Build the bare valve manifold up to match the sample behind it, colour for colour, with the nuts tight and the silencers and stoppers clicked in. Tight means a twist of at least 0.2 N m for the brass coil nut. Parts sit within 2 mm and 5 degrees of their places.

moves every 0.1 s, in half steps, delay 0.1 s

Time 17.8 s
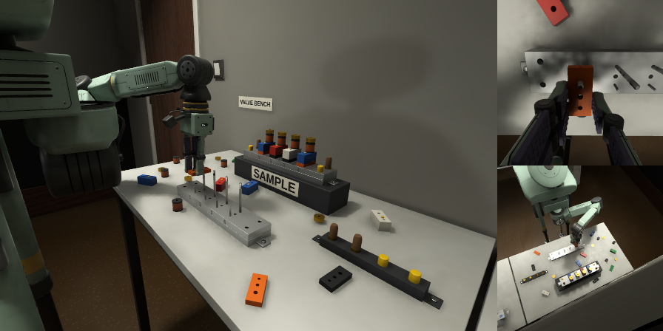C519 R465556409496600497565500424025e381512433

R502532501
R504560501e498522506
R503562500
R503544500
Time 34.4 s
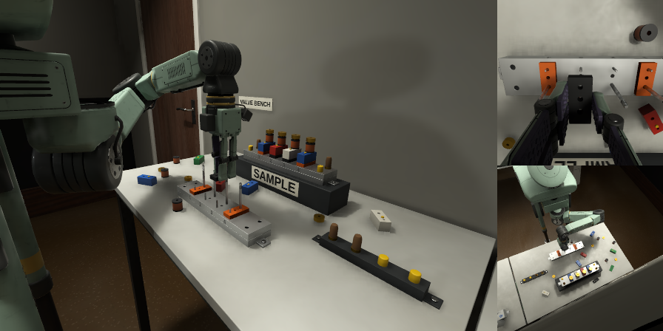C519 R485552389500600500436500576025e415510444

hold
R500500500500498500500
hold
hold
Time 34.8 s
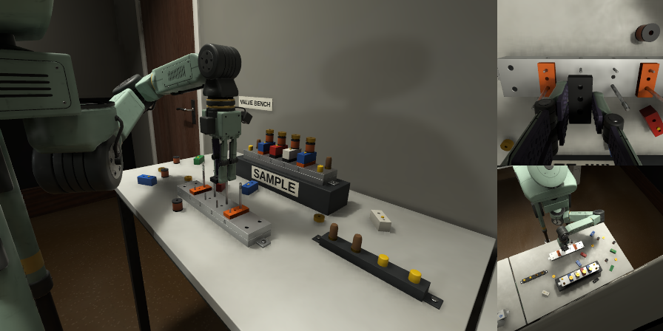C519 R485552389500600500435500576025e415510444

R500514500
R500526500
R500520500
hold
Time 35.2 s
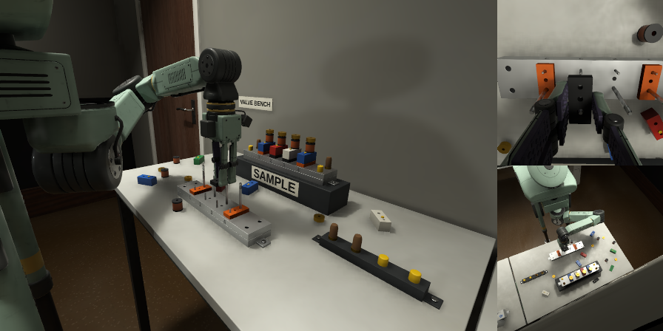C519 R485554389501600500435500576025e415511444

hold
R499502502499502502500
R497496503
R499502502
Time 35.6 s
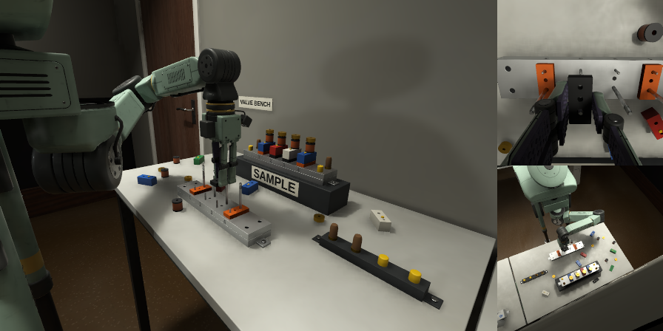C519 R485554389500600500436500577025e414511444

R500510500
R500512500
hold
hold
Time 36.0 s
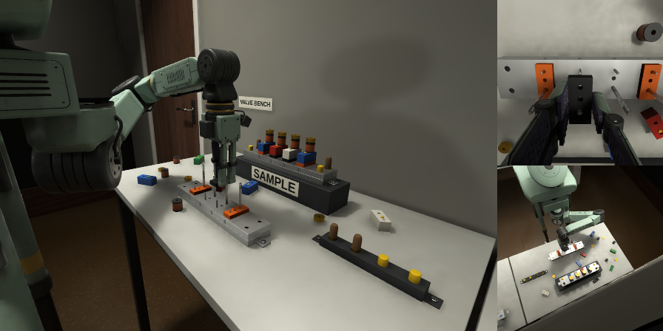C519 R484554389501600500436500576025e414511444

R500502500
R501496498
R503502500
R502512501
R502512501
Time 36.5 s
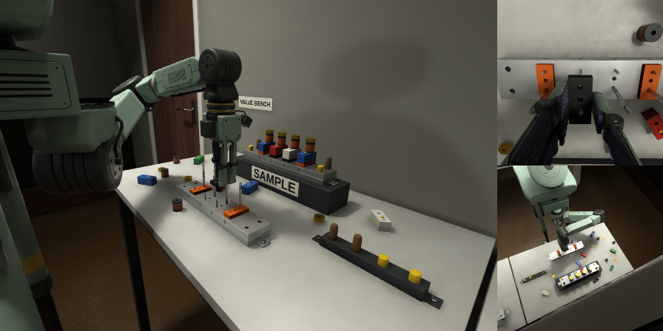C519 R485554389500600500436500576025e414511444

hold
hold
R499504502
R497496503
R497502503
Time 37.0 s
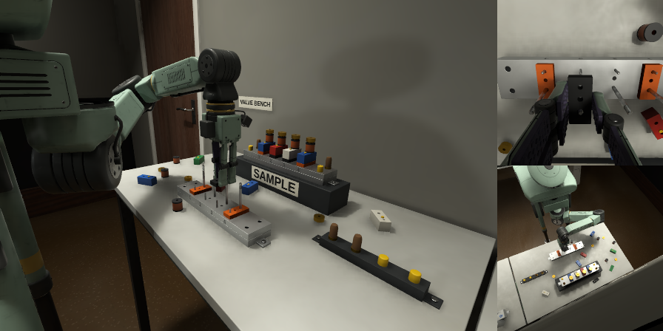C519 R485554389500600500436500577025e414511444

R499510502
R500512500
hold
hold
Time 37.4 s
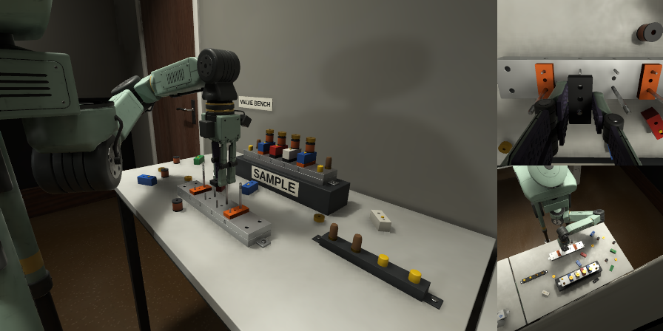C519 R484554389501600500436501576025e414511444

R500502500
R501496498e506504502
R501502498
R498512499
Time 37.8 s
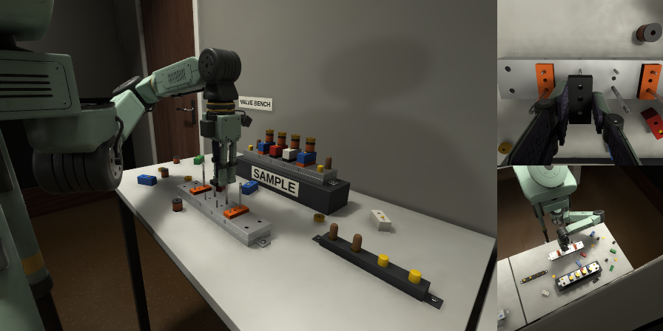C519 R485554389500600500436500576025e415512444

R497512500
hold
hold
R498502499
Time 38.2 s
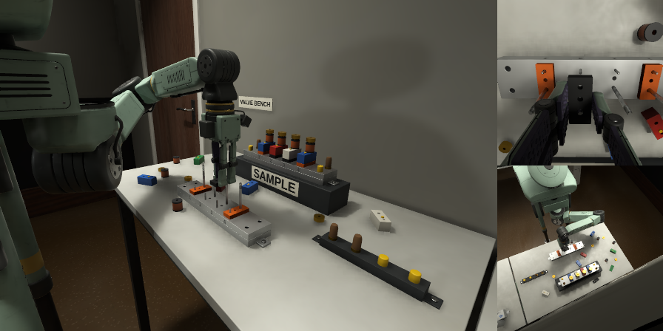C519 R484555389500600500436500576025e414512444

R501492498
R500496500
R500512500
R500514500
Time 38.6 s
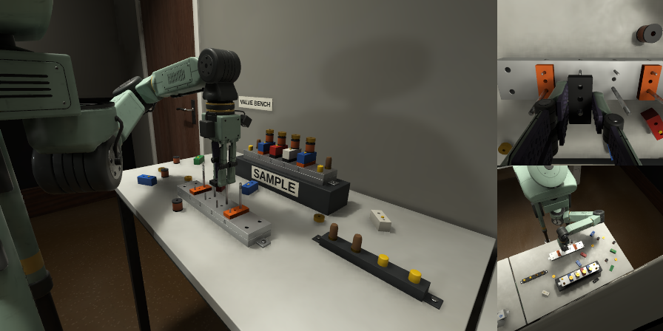C519 R484555389500600500436500576025e414512444

hold
hold
R500530500
R502560501
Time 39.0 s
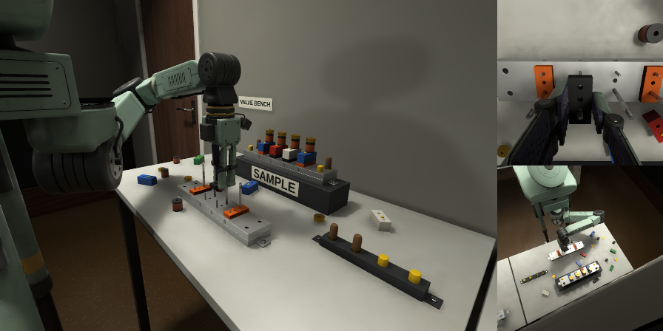C519 R484558389500600500436500576025e414513444

R502562501
R500548500
R500532500
R500520500500500500515
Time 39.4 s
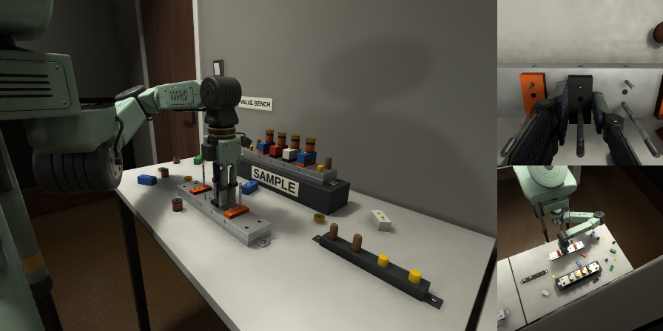C519 R485569389500600500436500576025e414518445

hold
R500502500
hold
hold
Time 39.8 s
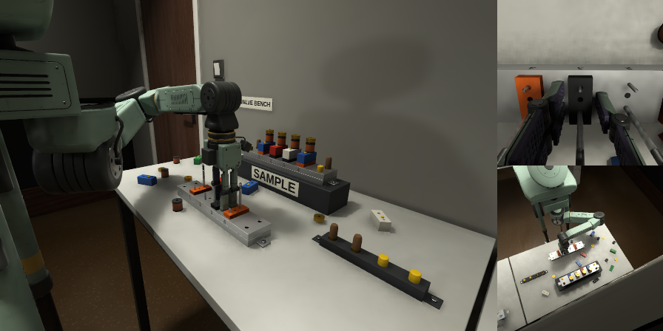C519 R484570389500600499436500576040e414518446

hold
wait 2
R502476501500502500500
R505448504500506500500
R513422513500518500500
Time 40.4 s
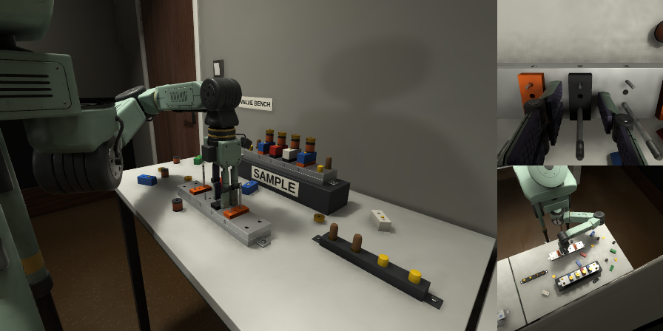C519 R485565390500600500437500578040e414516445

R526406525500534500500e509454489
R545398543500560500500e526462491
R559396557500584500500e542472493
R570412566500598500500e552484497
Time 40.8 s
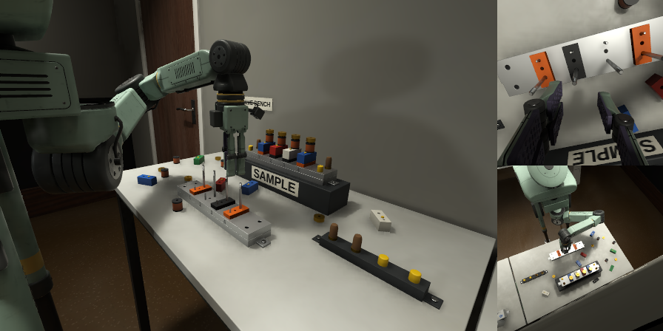C519 R493544398500600499473501596040e419509443

R573432566503598500500e562498500
R574446567503602500500
R575456570503606500500e571516499
R570466572503606500500e555494491
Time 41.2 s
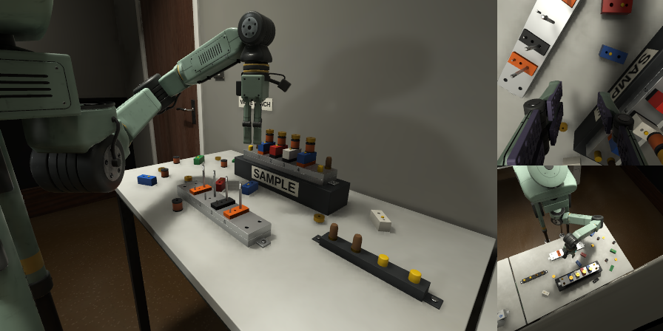C519 R508531412500600499544501590040e433510444

R572470573501606498500e544474485
R573474571501604498500e544470482
R575480573501606498500e551474480
R573486571504604498500e552480478
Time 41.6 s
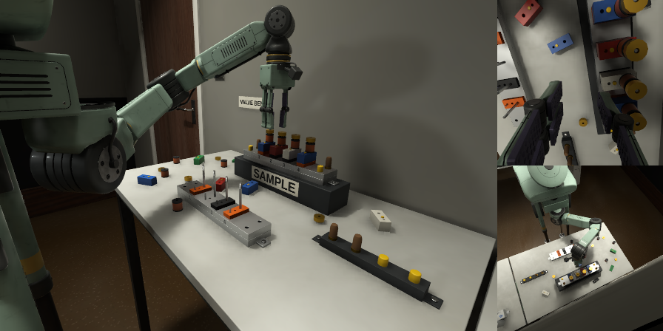C519 R523525427499600499594501534040e444505440

R573490571503606497500e559484476
R573496569503604497500e564488473
R574500567503602497500e568492468
R570506563504596498500
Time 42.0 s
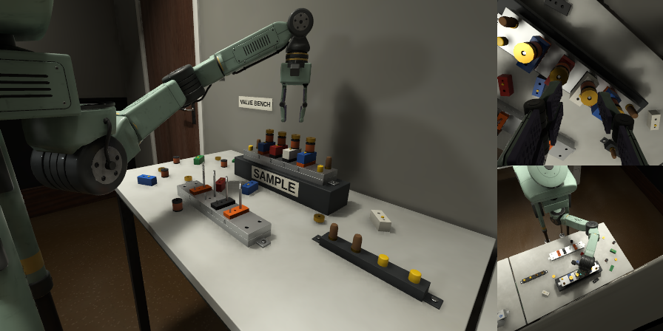C519 R538524442500600499591500460040e458503434

R556512552504576498500
R542518540504556498500
R525520523504532498500
R512518510501516498500
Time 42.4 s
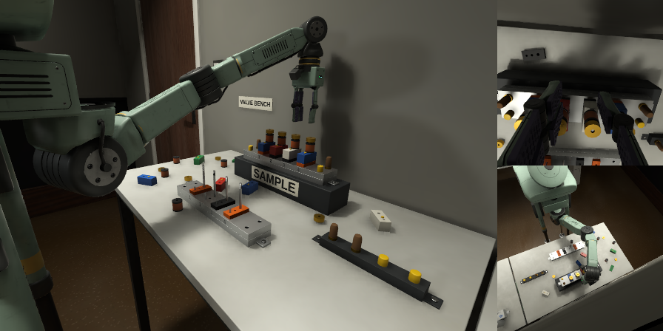C519 R547527451500600500567500426040e468503429

hold
hold
R502500501
hold
hold
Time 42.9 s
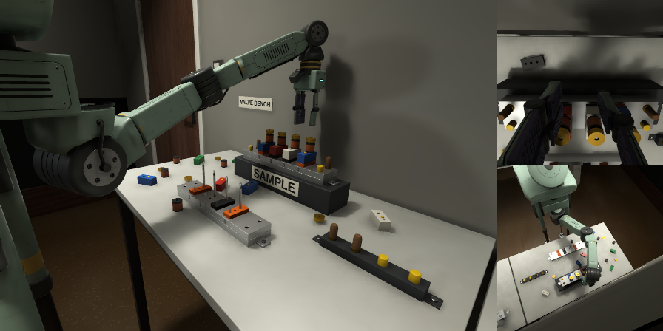C519 R547528451501600500565499424040e468504429

R494516508502484501500
R487530515500462500500
R483548527500440500500e467512524
R476560535500422500500e461512528
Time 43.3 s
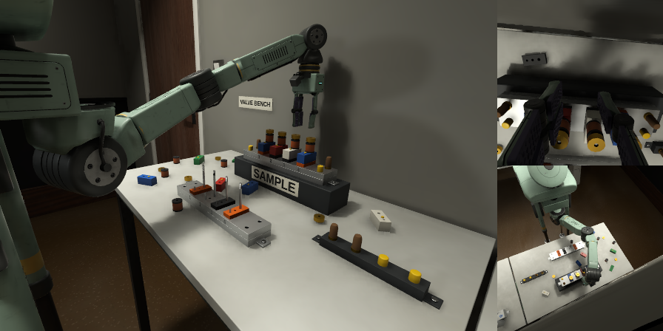C519 R546532453501600500578500437040e464506433

R472572539500406500500e459524531
R473582542498394499500e460534532
R470590545498388499500
R467590546500388500500
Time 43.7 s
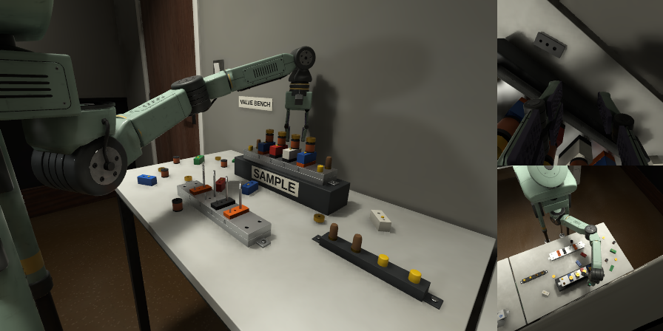C519 R540548461500600500600500503040e455512439

R470584543500398500500
R475580536500408500500
R483568527500430500500
R489548517500456500500
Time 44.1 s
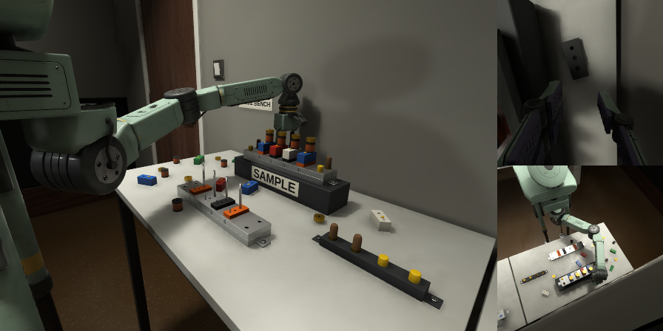C519 R534566470500600500574500567040e449520443

R494530508500478500500
R496518505
R499510502
hold
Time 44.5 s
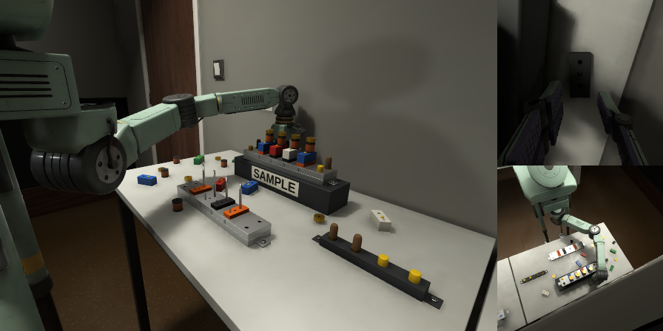C519 R533572471500600500563500577040e448522443

hold
hold
R498512499
R497526500
R499528502
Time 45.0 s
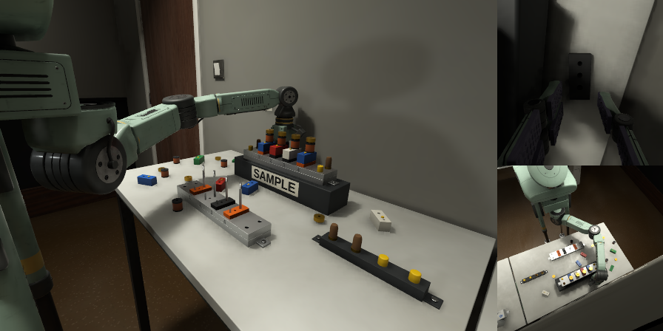C519 R533574471500600500564500577040e447523444

R500516500
R500506500
hold
hold
